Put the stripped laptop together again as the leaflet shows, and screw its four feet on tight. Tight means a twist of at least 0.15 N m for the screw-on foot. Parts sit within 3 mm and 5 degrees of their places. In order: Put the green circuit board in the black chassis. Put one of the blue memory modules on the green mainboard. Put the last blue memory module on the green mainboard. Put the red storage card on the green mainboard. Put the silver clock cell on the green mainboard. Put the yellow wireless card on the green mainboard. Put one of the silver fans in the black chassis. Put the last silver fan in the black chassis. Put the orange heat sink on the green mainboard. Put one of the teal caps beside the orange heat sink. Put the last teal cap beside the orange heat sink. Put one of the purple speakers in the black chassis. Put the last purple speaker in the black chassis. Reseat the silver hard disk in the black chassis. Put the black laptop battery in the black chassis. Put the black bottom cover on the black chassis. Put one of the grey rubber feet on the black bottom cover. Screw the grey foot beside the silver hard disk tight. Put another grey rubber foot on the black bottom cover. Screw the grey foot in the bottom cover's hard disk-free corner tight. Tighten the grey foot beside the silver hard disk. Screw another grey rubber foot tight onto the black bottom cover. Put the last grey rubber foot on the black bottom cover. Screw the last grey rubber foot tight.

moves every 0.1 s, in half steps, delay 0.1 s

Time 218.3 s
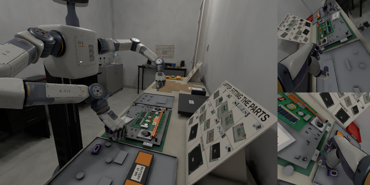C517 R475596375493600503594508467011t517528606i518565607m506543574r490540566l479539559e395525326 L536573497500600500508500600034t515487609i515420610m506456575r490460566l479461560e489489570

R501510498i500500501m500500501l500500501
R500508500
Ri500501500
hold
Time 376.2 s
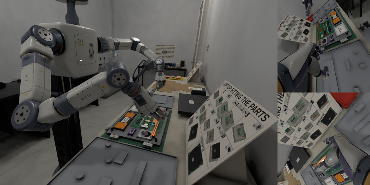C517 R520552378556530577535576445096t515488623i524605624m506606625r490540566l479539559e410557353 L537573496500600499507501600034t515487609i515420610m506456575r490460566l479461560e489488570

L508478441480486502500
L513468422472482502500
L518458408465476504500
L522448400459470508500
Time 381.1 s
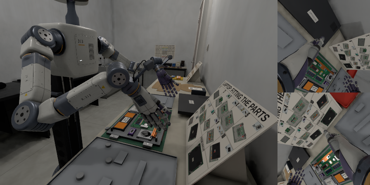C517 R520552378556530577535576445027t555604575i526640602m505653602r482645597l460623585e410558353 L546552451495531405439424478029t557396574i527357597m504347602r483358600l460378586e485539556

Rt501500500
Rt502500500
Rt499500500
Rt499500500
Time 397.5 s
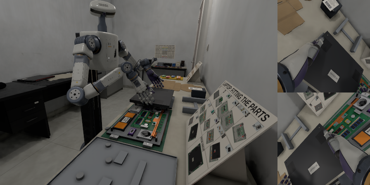C517 R515566460554553565531560426029t555604575i526641600m504653602r482645598l460622586e411566421 L534566516503553415429441461030t556396574i527357597m504346601r482355597l460377585e494549621

Lm502507507 B501438501
Rm502491508r501496504l500497503 B501434501
Ll501504505 B501433502
B502435502
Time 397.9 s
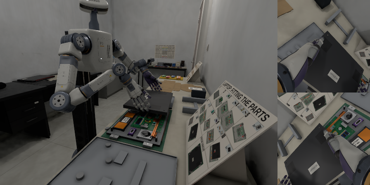C517 R506566435554553566531560426028t555604575i526642600m504653602r482645598l460622585e402566395 L525566490503553415430441460029t556396574i527357597m504346601r482355597l460377585e484549595

Rm502490509l501497504 Lr502505506 B501439501
Rm502491509 Lm501507508 B500443501
Rm502492509l501497504 Lr501506506 B501451501
Rl501497503 Lr501508508 B501461501
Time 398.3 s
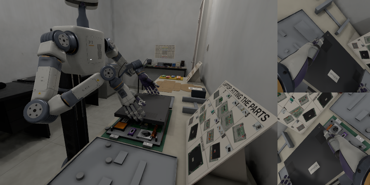C517 R498566411554553566532560426029t555604575i526642600m505653601r483645597l460623585e394566372 L516566466504553415430441460030t556396574i527357597m505346601r483355597l460377585e476549572

Rm501491510l501497504 Lr501507507 B500472501
Rm501490510 Lr501505505 B500483500
Rr500495506l500497503 Lm501507507l501503503
hold
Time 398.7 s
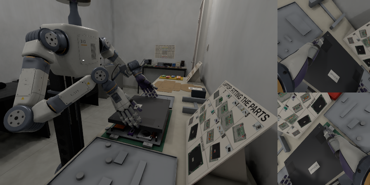C517 R494566400553553566532560426029t555604575i526642599m504654601r483645597l460623585e391566364 L513566456504553416430441460029t556396574i527357597m505346602r482355598l460377586e473549564

hold
hold
Rl501498502 Lr501506506
Ll500504505
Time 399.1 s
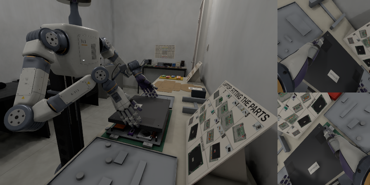C517 R494566401553553566532560426028t555604575i526642599m504653602r482644598l460622586e392566364 L513566457504553415430441460030t556396574i527357597m505346601r482355597l460377585e473549564

Rr501497504l501498501 Lm501508508
Rr501497503
Rm502492509l501498501 Ll501503503
Rl501498500 Lr501506507l501504504
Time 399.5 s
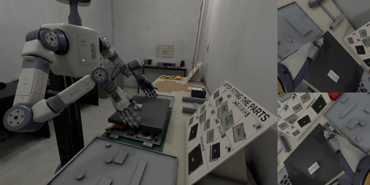C517 R494566401553553566532560426028t555604575i526642599m504652603r483644599l460622587e391566364 L513566457504553416430441460029t556396574i527357597m505346601r482355597l460377585e473549564

Rm501493508l501499499 Lm501508509l501503503
Rm501491508r500498502l501500498 Ll501505505
Rm501493507l501499500 Lm501509509
R503500515m502491509r500498502l500499499 L492498485
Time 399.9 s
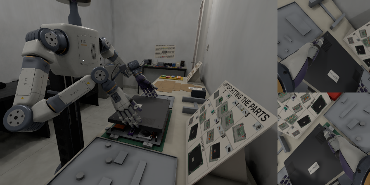C517 R494566401554553566531560426028t555604575i526642599m504653603r483644598l461622585e391566364 L513566457504553416430441460030t556396574i527357597m504346601r482355597l460377585e473549564

R501502511m502493507r500497502l500500499 L490500481
R498506506507498498500m502493507r500497501l500500501 L488504477
R497512500m502493506r500498501l500500501 L488508471
R497516497m502492508r500498500 L492512469493506505500m501508508
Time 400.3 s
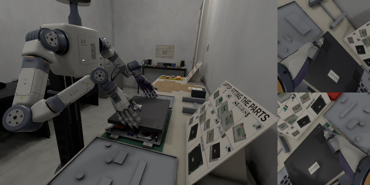C517 R494567400554553566531560426029t555604575i526642599m504655601r482646596l460624583e390566364 L512567455504553415430441460029t556396574i527357597m504347602r482356598l460378586e473550562

R497520495m502491509r501497502 L490516468
R497522497507498498500r501494505l500498503 L490518471m501508508l501504504
R497520500m502490510 L489518475r501505505
R499516507r501495505l500498504 L490514481
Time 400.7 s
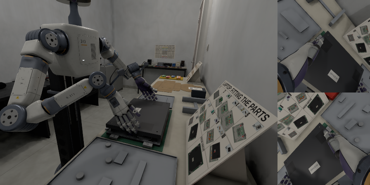C517 R493571396554553565530560426030t555604575i526642599m504655600r482646595l460624582e385565363 L512571452502553415430440461029t556396574i527357597m505347602r482356598l460378586e473553559

R502514513m502490511r501496504l500497504 L490512484l502504504
R504508514 L492506485r501505504
Rr501496505l500497504
Rm502489512l500495506 L493498486r501504504
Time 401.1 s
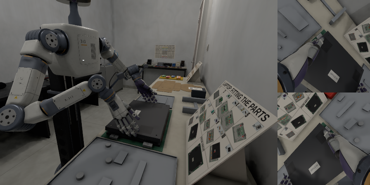C517 R493574396554553565530560426030t555604575i526642599m504655600r482645595l460624583e384565363 L511574451502553415430441460029t556396574i527357597m505347603r482356598l460378586e472554559

Rm503488512r501496506 Lm500507508r501506506
R503500515 L493496486493504502500l501503504
Rr501495506l500495506 Lm500507508
R503500515i501503497r501495506 Ll501503504
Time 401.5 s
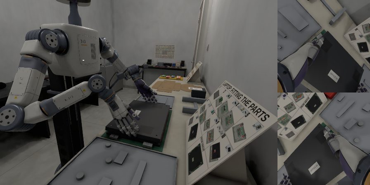C517 R492574396554553565530560426029t555604575i526642599m504654602r482645597l460623584e384565363 L512574451502554416430441460029t556396574i527357597m504347602r482356598l460378586e472554559

Rr501495506 Lm500506507l501503503
R503500515508496496500m502489511r501495506 Ll501503503
Rr501496505
Ri500499500 Lm501508508r501506507
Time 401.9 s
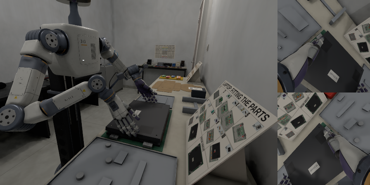C517 R492574396554553565530560426030t555604575i527645596m504653602r482645598l460623585e384565363 L512574451502554416430441460030t556396574i527357597m504346602r482355597l460377585e472554559

Rl501496504
Ri500499501m503489510 L493498486m501507507
R504500517 Lr501505506
R504502517 L495500488m500508507l501503504
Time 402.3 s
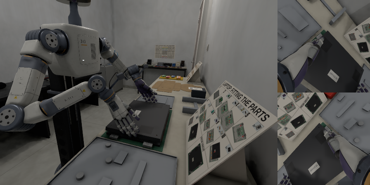C517 R492574396554553565530560426029t555604575i527643597m505653602r483644598l460623585e384565364 L512574451502554416430441460030t556396574i527357597m504346601r482355597l460377585e472554559

R504504517m502490510r501497504 L495500488r501506507
L495500488m501508508r501506506
R503502515r500497503 L493500486r501505506
R504504514 L493502486
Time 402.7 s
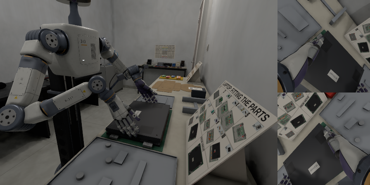C517 R493575396554553566530561426029t555604575i527643597m505653603r483645598l460622585e384566364 L512574451502554416430441460029t556396574i527357597m504346601r482354597l460377585e471554559

R504504514 L493502486m500509509r501506506
R503504515m501491509 L492502485r501508508
R503504515r500498502l500498503 L492502485m500509510
R503504515m501492508 Lm501510510r501506506l502504504
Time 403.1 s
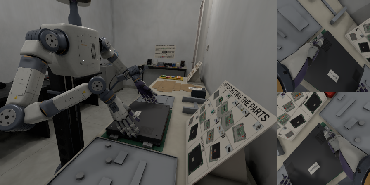C517 R493576396554553565530560426029t555604575i527643597m504652603r482644599l460622586e383566364 L512575452502554416430441460029t556396574i527357597m504346601r482355597l460377585e471554560

Rr500498501 L493498486
Rm502492508l501498502 L493498486m501509509r501506506
Rr501498501 Lm500509509
Rr501499500l501499501
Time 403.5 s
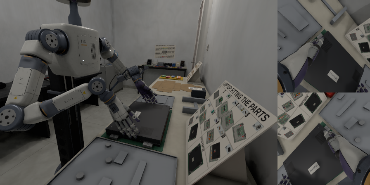C517 R493576396554553565530561426029t555604575i527643597m504652603r482644599l460622586e383566364 L512576452502554416430441460029t556396574i527357597m504347602r482355598l460377585e471554560

Rm502493507r500499499l501498502 Ll501503503
R504498514r500500498l501498502 Lm500509510
Rr500501497
Rr500502496 Lm501509509l501503504
Rr500502495 Lm501508508
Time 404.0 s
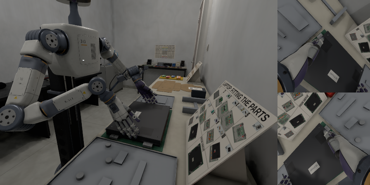C517 R493576396554553566530561427030t555604575i527643597m504654602r483646596l460623585e383566364 L512576452502554416430441461029t556396574i527357597m504347602r482356598l460377586e471554560

Rr500502495 Lr501505506l501503503
R502500513r499503494
R502502513r499503494l500497503 L492500488
R502502513504498498500r499503493 L492502488r501505505
R502502513r499503493l500497504 L495504488492504504500
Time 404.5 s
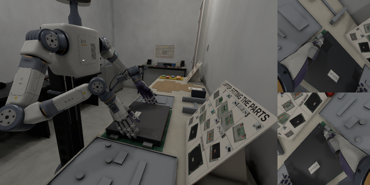C517 R493577396554553566530561426030t555604575i527643597m504654601r482649593l460624584e383566365 L512576452502553416430441461029t556396574i527357597m504347602r483355598l461378585e471554560

R502502513r500500499 L495504488
R501504511r501496506l501496505 L493502486l500502503
R502504510m502490510r501494509 L493500486
Rr500497505 L493500486
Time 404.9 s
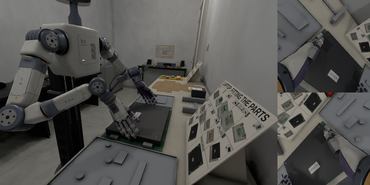C517 R492577396554553565530560426030t555604575i527643597m505654601r482646595l460624585e383566365 L512577452502553415430440461029t556396574i527357597m505347602r483355598l460377585e470554560

R504502511r500499502l500496504
Ll500502502
Lm500508508r500504505
Rm501491510r500499501
hold
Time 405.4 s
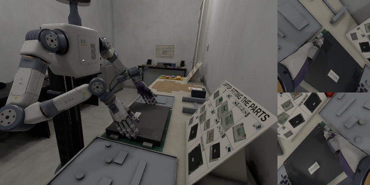C517 R493577396554553565530560426029t555604575i527643597m505653602r482646597l460623585e383566365 L512577452502553415430440461029t556396574i527357597m505347602r483355598l460377585e470554560

Lr500505505
Rm501492509
Rm501492508r500498502
Lr500504504
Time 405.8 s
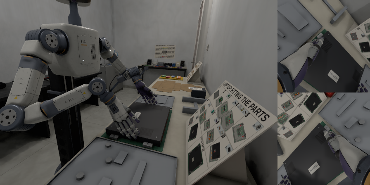C517 R493577396554553565530560426030t555604575i527643597m505654602r482646597l460623585e383566365 L512577452502553415430440461029t556396574i527357597m504347602r483355598l460377585e470554560

R504502508m501491509l500496504 L495500490m500507507
R500500503 L497498497
R498500496m501491509 L500498503
R498498490 L504496508
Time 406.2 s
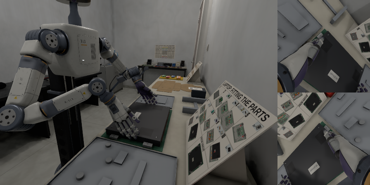C517 R492577395554553566530561426029t555604575i527643597m505652604r482644598l460621586e382565364 L512577452501553415430440462029t556396574i527357597m504348603r482356599l460378586e470553561

R496490486m501493506r500501499 L504492514r500502502
R496480486m501494505l500501499 L506488518l500499498
R495470488l500503497 L508482525r500498498l500498498
R496464489m500501499l500503497 L510478532m500498498r500497497
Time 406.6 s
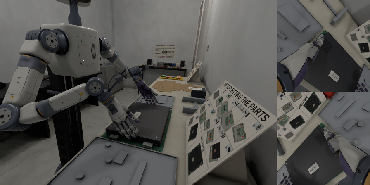C517 R492574393554551567531562428025t555604575i527643597m505645610r482645597l460620588e382564362 L513575455500551414430439464026t556396574i527357597m504353609r482359601l460379586e470550566

R496468492m499507494 L510482529m500494494r500497497
R498484496m499508493l500501499 L504492514m500494494
R500496500m499506494 Lr500499499
hold
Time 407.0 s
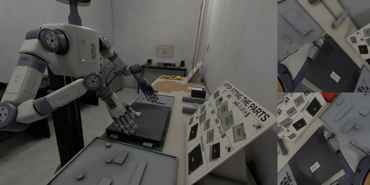C517 R491569391554551567531562428029t555604575i527643597m505652604r482645597l460623585e383563360 L515572460500550414430438464029t556396574i527357597m504348603r482355598l460377585e469547569

Lm500499499
R498500499497496500500 L500498503
R495500496493490499500 L502498507
R492502491487482497500 L505498512
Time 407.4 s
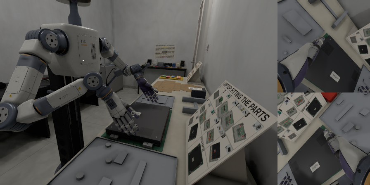C517 R491569391552552568533561428029t555604575i527643597m504653602r482645597l460623585e382562359 L515572460500550414430438464029t556396574i527357597m504346602r482355597l460377585e469546570

R490502487484476494500 L506498515
R487502484481474494500 L507498516
R487504484481472494500 L506498515
R487504484480472496500 L507498516
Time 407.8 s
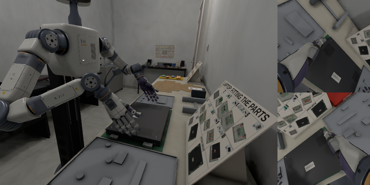C517 R488569388543558569547551428029t555604575i527643597m504653602r482645597l460623585e379556353 L516571463500550414430438464029t556396574i527357597m504346602r482355597l460377585e469543573

R489504482480472496500 L506498518
R489502482481472494500 L506498518
R487502484481472494500 L504496517
R487502484480472496500 L507496516e501478517
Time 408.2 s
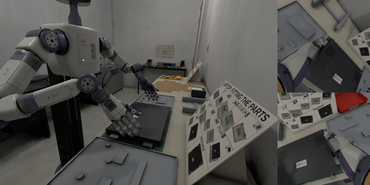C517 R485571385530567568564538433029t555604575i527643597m504653602r482645597l460623585e376549347 L517571467500550414430438464029t556396574i527357597m504346602r482355597l460377585e468540576

R489502482478472495500 L509496518
R489502482480472493500 L509498518
R487504484481472494500 L506500518
R486506486480472496500 L504498517
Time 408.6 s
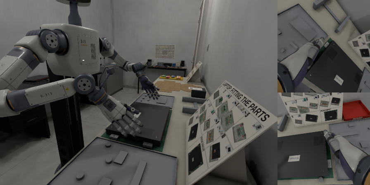C517 R482572381520576562578526443029t555604575i527643597m504653602r482645597l460623585e373543342 L519570471500550414430438464029t556396574i527357597m504346602r482355597l460377585e467536579

R488506487480472496500 L506496518
R489506485481472494500 L507496519
R486508486481472494500 L507498519
R485510487481472494500 L506500518
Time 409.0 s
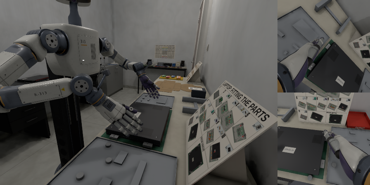C517 R479573378511584553589515458029t555604575i527643597m504653602r482645597l460623585e371536338 L520570475500550414430438464029t556396574i527357597m504346602r482355597l460377585e467531582

R485510487480472496500 L506500518
R486510488480472496500 L504500517
R489510488480472493500 L506498515
R488512490481472494500 L506498515
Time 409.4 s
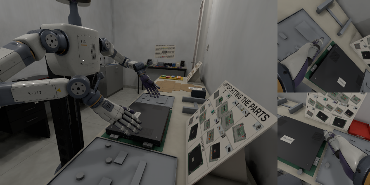C517 R476576375504591542597507476029t555604575i527643597m504653602r482645597l460623585e370531336 L521570478500550414430438464029t556396574i527357597m504346602r482355597l460377585e466528585

R486514488480472496500 L507496516
R486514488480472496500 L507496516
R486516488481472494500 L507498516
R486514488480472493500 L506500518
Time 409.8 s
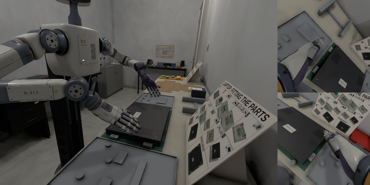C517 R473579372500596529600501496029t555604575i527643597m504653602r482645597l460623585e369526334 L522569482500550414430438464029t556396574i527357597m504346602r482355597l460377585e465523587

R485514487478472495500 L506500518
R485514487480472496500 L506498518
R485514487481472494500 L504496517
R486512488483474496500 L506496515
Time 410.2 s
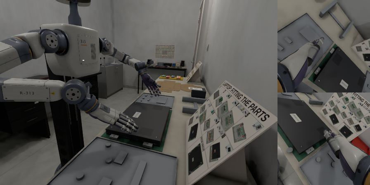C517 R470582368500599514599498517029t555604575i527643597m504653602r482645597l460623585e368522333 L523569485500550414430438464029t556396574i527357597m504346602r482355597l460377585e464519589

R486512491484476497500 L506498515
R489510491487480497500 L505500512
R492508494490486497500 L505500510
R495504496494492498500 L502498507
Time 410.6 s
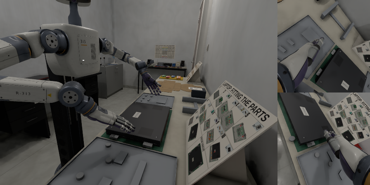C517 R467584366501600503594498533029t555604575i527643597m504653602r482645597l460623585e367519332 L524568488500550414430438464029t556396574i527357597m504346602r482355597l460377585e464515590

hold
hold
hold
Rt504498501i499499502m500499501
Rt519481511i496491510m499477517r501491508l500498502
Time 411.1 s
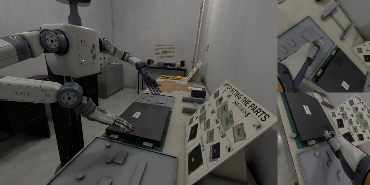C517 R467584365502600501593498535029t555604575i527643597m504653602r482645597l460623585e367519332 L525568489500550414430438464029t556396574i527357597m504346602r482355597l460377585e464514591

Rt522453530i492480518m499431522r502453523l501483513
Rt499425543i490472520m501401489r506410505l510441515
Rt456411539i493472516m503422458r507412465l517422485
Rt445430521m502463453r505448450l514441462
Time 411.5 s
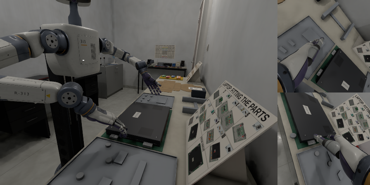C517 R467584365502600501593498535031t571545613i517619618m505562611r487570615l466580603e367519332 L525568489500550414430438464029t556396574i527357597m504346602r482355597l460377585e464514591

Rt460460504l511479464
Rt483482497m500499492l505498485
Rt490493498m500500498r500500494l502500494
Rt493497499l501500496
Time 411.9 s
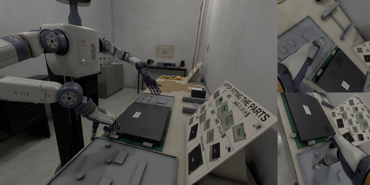C517 R467584365502600501593498535071t521489624i516606623m506544575r490540570l478539563e367519332 L525568489500550414430438464029t556396574i527357597m504346602r482355597l460377585e464515591

Rr500500498l500500498
Rr500500499l500500499
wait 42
R500506500t500505501i499493502
R502514501t500510501i499488502
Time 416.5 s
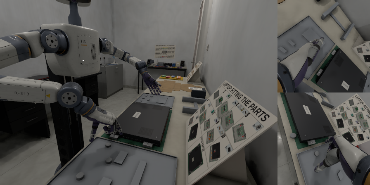C517 R467584365502600501593498535072t515488623i516606623m506544575r490540566l479539560e367519332 L525568489500550414430438464029t556396574i527357597m504346602r482355597l460377585e464515591

R502522504t500513501i500483497
R502528504t500512498i500487494
R503530505t500511492i501486483
R503530505497502500500t500513485i501489486
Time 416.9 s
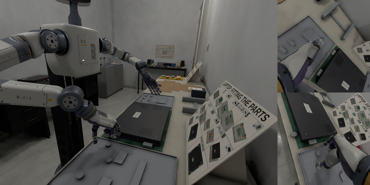C517 R467590366502600501593498535046t515504623i515586620m506544575r490540566l479539560e368524333 L525568489500550414430438464029t556396574i527357597m504346602r482355597l460377585e464515591

R505528504t500510485i501490491
R503526503500500500500t501511490i500497498
R502518501t500504496i500496500
R501512498t500503499
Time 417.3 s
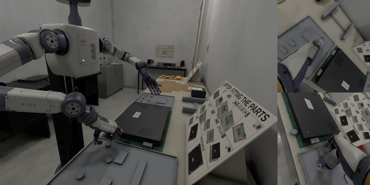C517 R468595367502600500594498535026t516518607i516574608m506544575r490540566l479539560e368528335 L525568489500550414430438464029t556396574i527357597m504346602r482355597l460377585e464515591

R501508498t500500499i500498499m500499499
Rt501504499i501496499m500499497r500500498l500500498
Rt500500499i500499500m500499500r500500501l500499500
Rt500502499i500497499m500500499r500500499l500500499
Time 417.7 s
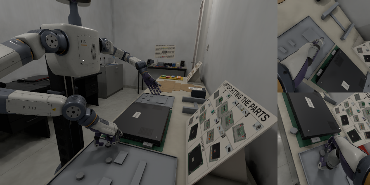C517 R468597367502600500594498535021t516521606i517570607m506543573r490540565l478539559e369529335 L525568489500550414430438464029t556396574i527357597m504346602r482355597l460377585e464515591

Rt500501500i499502500m500500501r500500501l500500501
Ri500502500
hold
Rl501500500
hold
R499504502
R497508500
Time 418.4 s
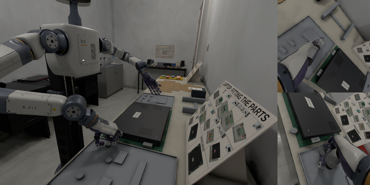C517 R468597367502600500594498535020t516522606i517572607m506543574r490540566l479539559e369529335 L525568489500550414430438464029t556396574i527357597m504346602r482355597l460377585e464514591

R497508500
R500506500
R500506500
R500504500
